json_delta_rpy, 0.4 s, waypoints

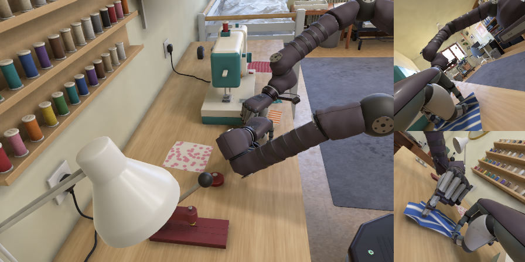R 719 -120 27, 33 27 -90, 57 71 42, 0, tips 15 36 139, 16 50 140, 7 37 65, -9 36 57, -23 35 52. L 646 -68 33, -26 -52 -82, 36 73 -58, 0, tips 15 -32 141, 15 -46 142, 7 -37 66, -9 -36 58, -23 -35 52. Camera 677 841 674, 20 -81 -55, -98 -19 -8

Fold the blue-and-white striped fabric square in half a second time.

{"right": {"position": {"x": 7.5, "y": 7.2, "z": -1.5}, "rotation": {"roll": 0.0, "pitch": 0.1, "yaw": -2.5}, "thumb": {"thumb_x": 1.3, "thumb_y": 9.9, "thumb_z": -3.1}, "index": {"index_x": 1.4, "index_y": -10.8, "index_z": -4.4}, "middle": {"middle_x": 0.0, "middle_y": -0.2, "middle_z": 0.4}, "ring": {"ring_x": 0.0, "ring_y": -0.3, "ring_z": 0.4}, "little": {"little_x": 0.1, "little_y": -0.3, "little_z": 0.3}}, "left": {"position": {"x": 9.2, "y": 12.0, "z": -1.8}, "rotation": {"roll": -2.6, "pitch": -5.7, "yaw": 2.0}, "thumb": {"thumb_x": 1.3, "thumb_y": -13.3, "thumb_z": -3.8}, "index": {"index_x": 2.4, "index_y": 14.4, "index_z": -6.6}, "middle": {"middle_x": -0.1, "middle_y": 0.1, "middle_z": -0.3}, "ring": {"ring_x": 0.0, "ring_y": 0.0, "ring_z": -0.1}, "little": {"little_x": 0.7, "little_y": 0.8, "little_z": 0.6}}}
